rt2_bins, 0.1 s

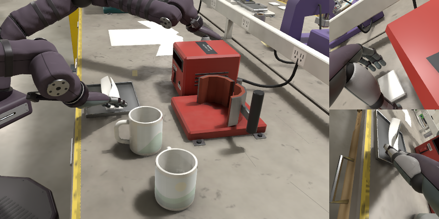R 591 132 867, 18 9 -98, -30 95 3, 32, tips 61 118 83, 27 160 110, 4 171 116, -18 162 111, -41 136 96. L 676 658 916, 15 -8 -99, -66 -75 -4, 93, tips 15 12 139, 21 -96 141, 4 -96 141, -13 -97 136, -28 -99 121. Camera 1119 -381 1366, -45 74 -50, 84 54 3

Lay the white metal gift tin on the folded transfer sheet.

0 128 128 128 128 128 128 217 128 128 128 128 128 128 128 128 128 128 128 128 128 128 128 127 128 126 128 128 128 47 128 128 128 128 128 128 128 128 128 128 128 128 128 128 128
